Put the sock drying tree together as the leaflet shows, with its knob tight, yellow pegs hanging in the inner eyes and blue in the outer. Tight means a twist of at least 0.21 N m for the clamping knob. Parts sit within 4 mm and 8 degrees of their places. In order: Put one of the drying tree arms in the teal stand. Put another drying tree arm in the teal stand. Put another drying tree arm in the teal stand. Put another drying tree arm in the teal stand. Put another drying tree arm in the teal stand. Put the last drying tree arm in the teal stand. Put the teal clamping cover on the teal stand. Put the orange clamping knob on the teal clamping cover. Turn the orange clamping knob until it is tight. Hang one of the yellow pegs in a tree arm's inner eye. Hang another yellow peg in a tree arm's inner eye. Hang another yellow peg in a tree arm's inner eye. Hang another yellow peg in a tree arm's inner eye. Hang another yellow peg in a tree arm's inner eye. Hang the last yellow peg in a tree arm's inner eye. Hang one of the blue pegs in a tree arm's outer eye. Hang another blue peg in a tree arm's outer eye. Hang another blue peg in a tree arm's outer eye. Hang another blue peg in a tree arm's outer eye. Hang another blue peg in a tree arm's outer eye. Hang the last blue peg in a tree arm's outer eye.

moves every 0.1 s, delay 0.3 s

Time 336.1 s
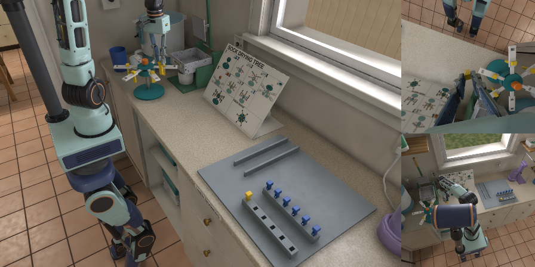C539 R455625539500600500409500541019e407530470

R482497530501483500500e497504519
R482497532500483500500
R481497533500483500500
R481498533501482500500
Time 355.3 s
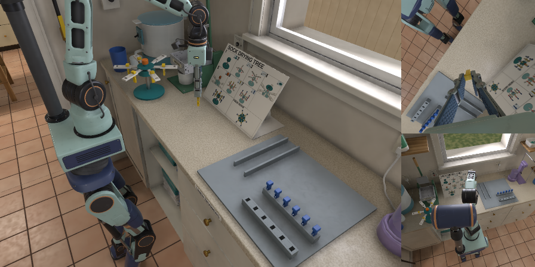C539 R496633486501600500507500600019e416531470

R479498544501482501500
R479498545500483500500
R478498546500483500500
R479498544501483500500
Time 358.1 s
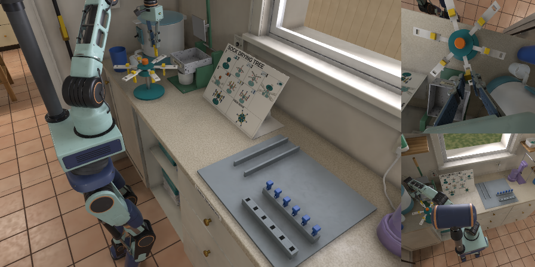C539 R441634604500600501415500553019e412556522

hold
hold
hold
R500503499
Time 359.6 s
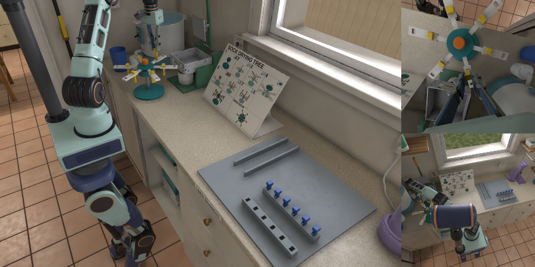C539 R441637604500600501415499553019e412556522

R499504500
R499503500
hold
R500501500
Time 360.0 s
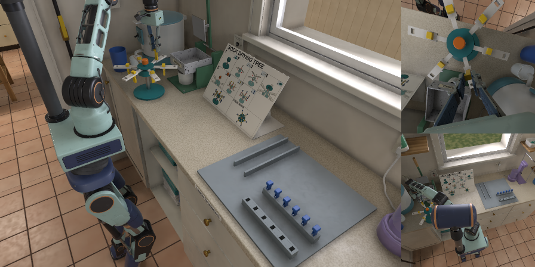C539 R442639604500600501415500553019e412556522

hold
hold
R500504500e496501501
R500507500
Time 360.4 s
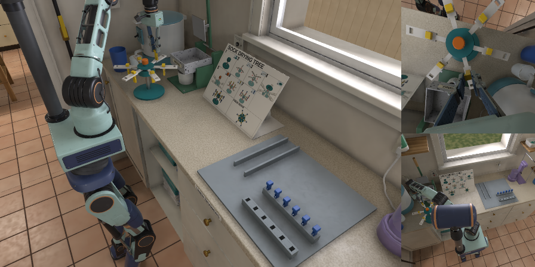C539 R441640604500600501415500553019e412556522

R500510500
R500511500
R500512500
R500512500
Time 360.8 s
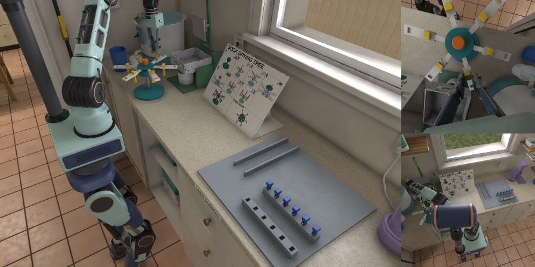C539 R441642604500600501415500553019e411557523

R500511500
R500509500
R500507500
R500505500
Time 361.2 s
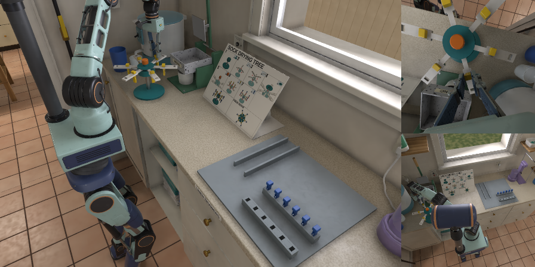C539 R441647604500600501415500553019e411558524

hold
R500501500
R500501500
hold
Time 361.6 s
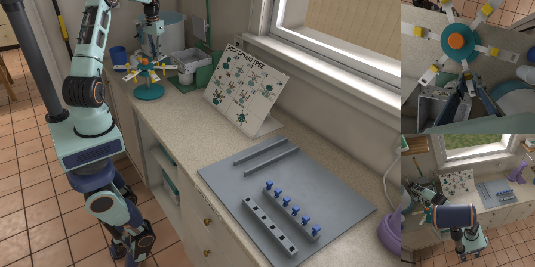C539 R441650604500600501415500553019e411558524

hold
hold
R500500500500500500517
hold
hold
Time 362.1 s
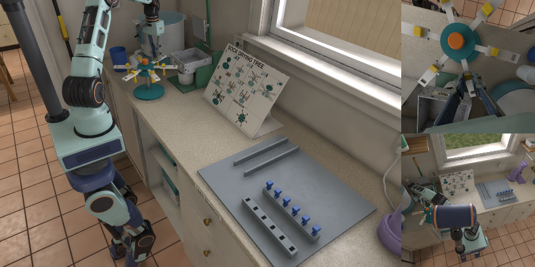C539 R441650604500600501415499553019e411559524

hold
hold
hold
hold
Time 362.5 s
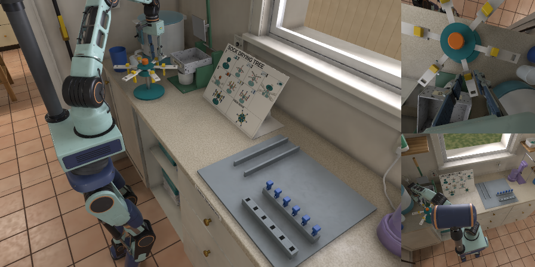C539 R441650604500600501415499553036e411559524

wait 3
R500492500
R500484500
R501476498
R503472495
R508473485
R515478474500501500500
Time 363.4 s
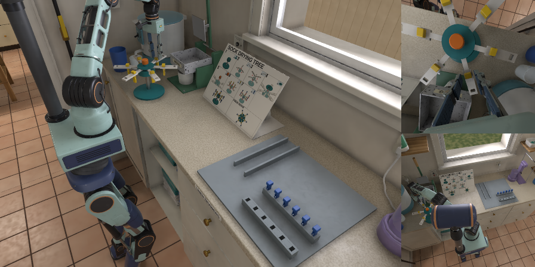C539 R441647604500600501415499553036e411558523

R521488465500505500500
R524496461500509500500
R525500459499511500500
R525500458499512500500
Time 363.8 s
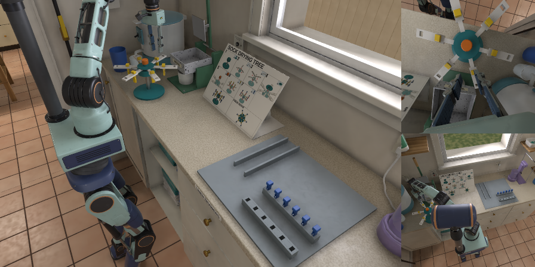C539 R445636597500600501416499554036e412551517

R525501457499514500500
R525502457500515500500
R525503458500515500500
R525503458499515500500
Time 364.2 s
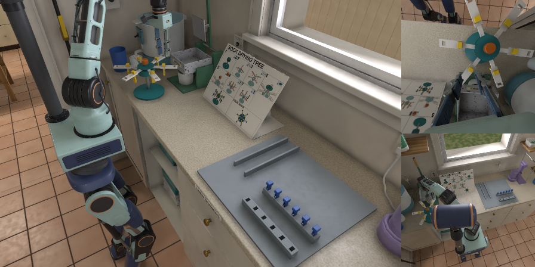C539 R456635579500600501425499566036e413543505

R525504459499516500500e500494486
R525504459499517500500
R524504460499517500500
R525504460499518500500
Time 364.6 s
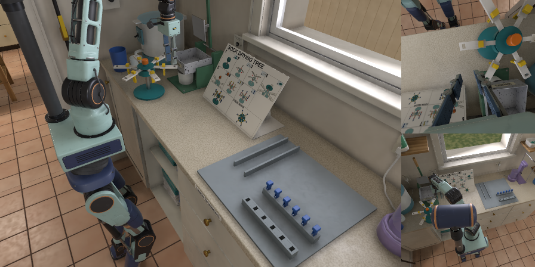C539 R466636560500600501442499582036e414538495

R524505461500518500500
R523504461500517500500
R523504461499517499500
R524505462499517499500
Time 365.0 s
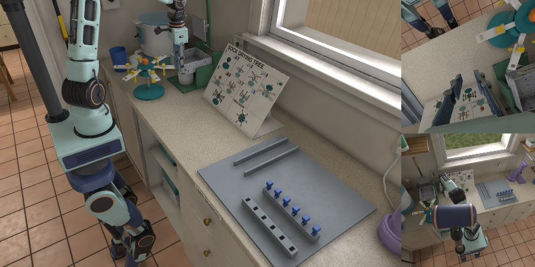C539 R477638542500600501466499594036e415536489

R523504464499517500500
R523504463499517500500
R523504463500517500500
R524504463500517500500
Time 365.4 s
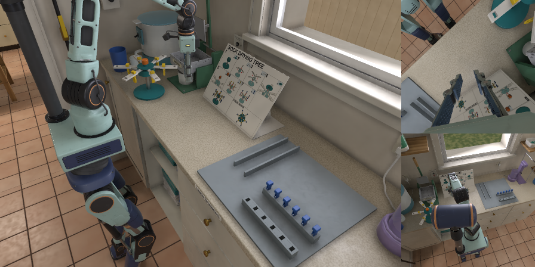C539 R487640525501600501492499600036e417534485

R523504464500517499500
R523505462499518499500
R523505461499518500500e513505505
R524504461500517500500e516506506
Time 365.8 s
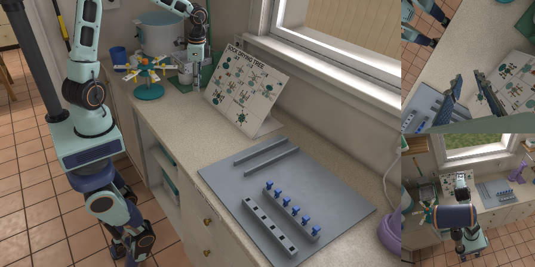C539 R497642508500600501518499598036e421535483

R525505461500517500500
R525505458500517499500
R525504459499516499500
R525504458499516499500
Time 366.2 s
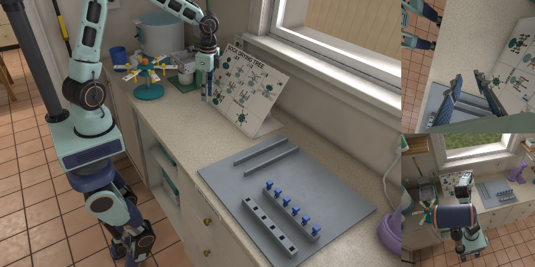C539 R507644491500600500543499590036e428537484

R525505459500516500500
R526505457500516500500
R526505457500514499500
R525505459499513499500
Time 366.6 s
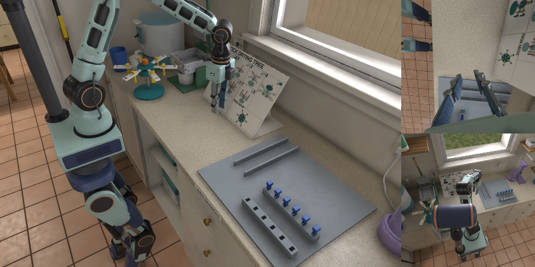C539 R518646473501600500565500576036e438541485

R525504459499512499500
R525504459500511499500
R525505459500507499500
R525506458500504500500e529523482
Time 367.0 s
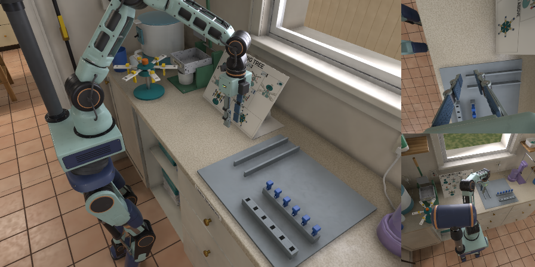C539 R529648454500600500580500560036e451548481

R525506458
R525505458
R525504457
R524506459
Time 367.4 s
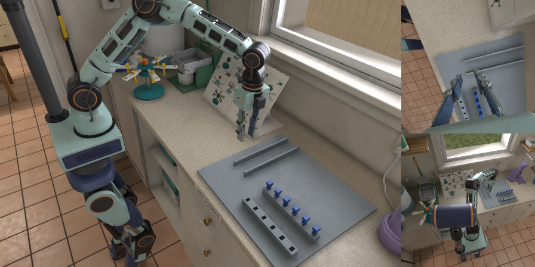C539 R539650436500600500587500550036e464557474

R522513463
R519520468
R514525479
R508526488
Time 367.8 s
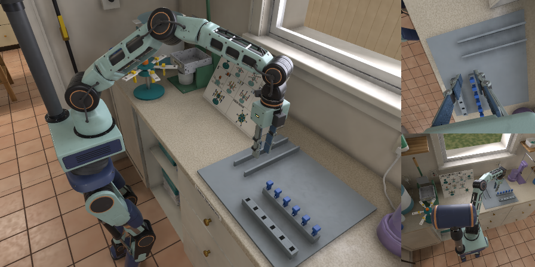C539 R550652417500600500587500550036e475569460

R504521495
R502515498
R500509500
R500505500
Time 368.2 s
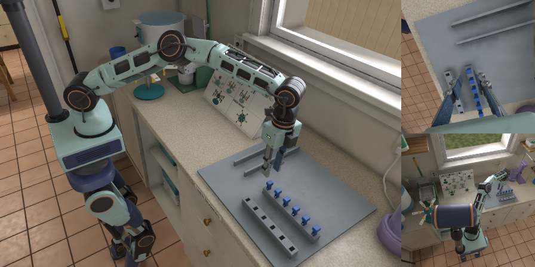C539 R556662407500600500587500550036e481580450

hold
R500501500
hold
hold
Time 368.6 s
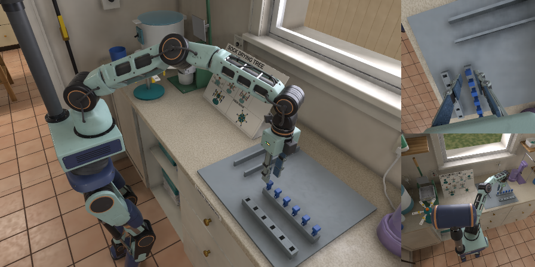C539 R557667406500600500587500550036e482582450

hold
R500504500
R500508500
R500510499
R501510499
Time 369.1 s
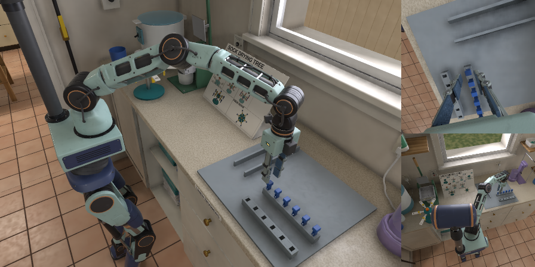C539 R557667406501600500587500550036e482582450

R501511500
R500510500
R500507500
R500505500
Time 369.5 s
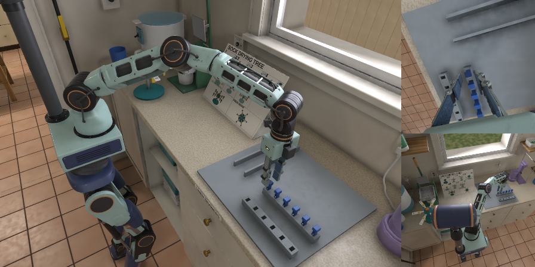C539 R557672406501600500587500550036e483583450

R500503500
R500502500
hold
hold
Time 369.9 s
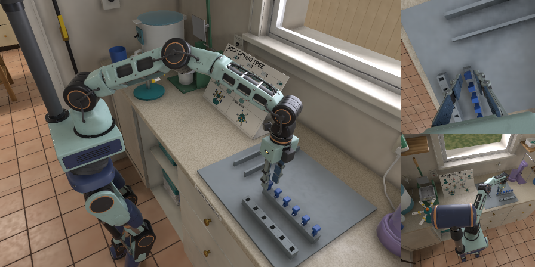C539 R557675406500600500587500550036e483585450

hold
R500500500500500499464
hold
hold
hold
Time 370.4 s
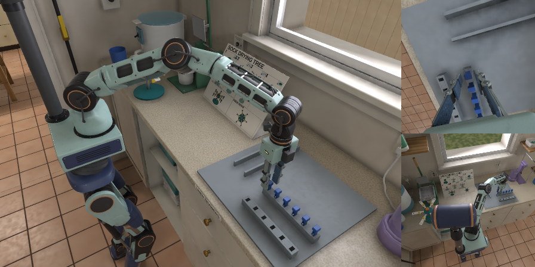C539 R557675406501600500587500550036e483585450

hold
hold
hold
hold
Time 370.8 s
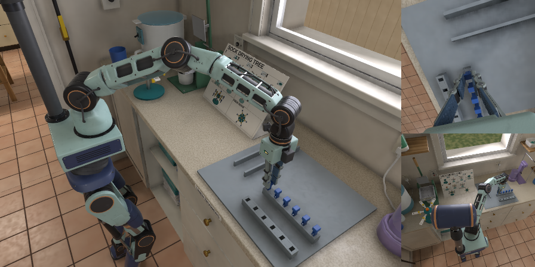C539 R557675406501600500587499550019e483584451

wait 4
R500495500
R500490500
R500484500
R499481500e499496503
R500477500e498495502
R500473501
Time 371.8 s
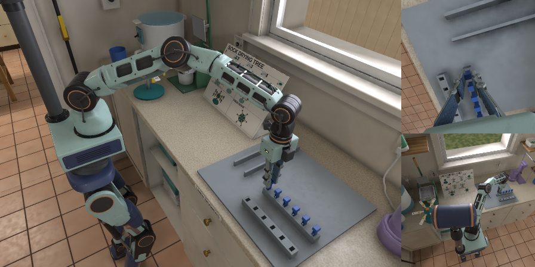C539 R557673406502600500587499550019e483583451

R500468500
R500464500
R498461503500500501500
R495459509
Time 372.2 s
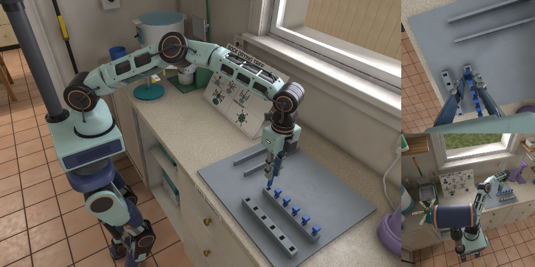C539 R557663406502600500587499550019e481580451

R490464519500499500500
R485470530500497500500
R480482538500494501500
R477490541500491501500
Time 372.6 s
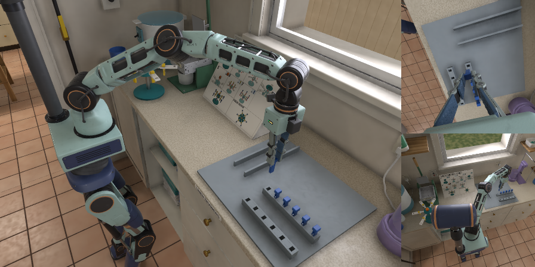C539 R556646408501600500587499550019e478574451

R476496542500489501500
R477498542500488501500e475478528
R477499543500488501500
R477498543500487501500
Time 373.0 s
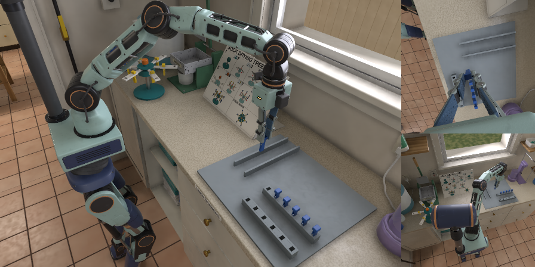C539 R548637423502600500582499557019e469561463

R478497542500486501500
R478498544500486501500
R479499543500486501500
R478499542500485501500
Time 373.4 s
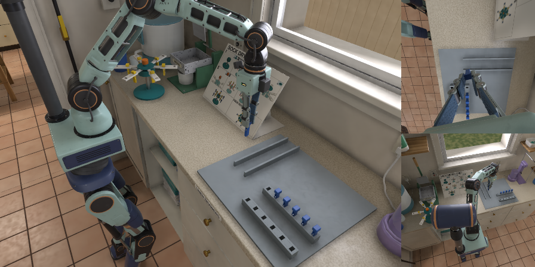C539 R538636442502600499570499571019e457551474

R477499541500484500500
R476498543501484500500
R477497543501484501500
R478498544500484501500
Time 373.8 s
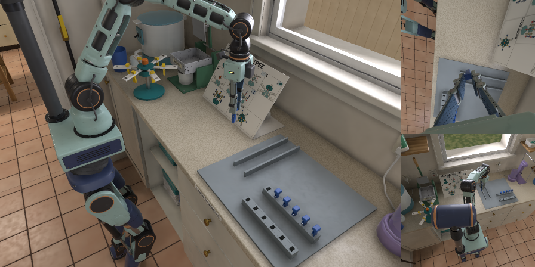C539 R529636461501600499552500585019e445544479

R478499543500484501500e482494507
R478498542500483501500
R478498542500483501500
R477498543500483500500
